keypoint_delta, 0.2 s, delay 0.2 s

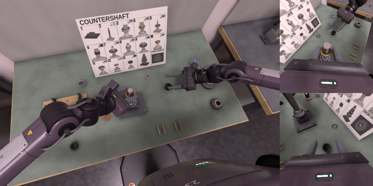R 195 654 310, -76 64 10, 14 0 99, 62. L -16 541 199, 56 64 52, 67 1 -74, 41. Base. Camera 1577, 4 94 35, 100 -5 0

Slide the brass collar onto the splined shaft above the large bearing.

R500500500499500490501500510 L499524500494500506507500492 B500500500
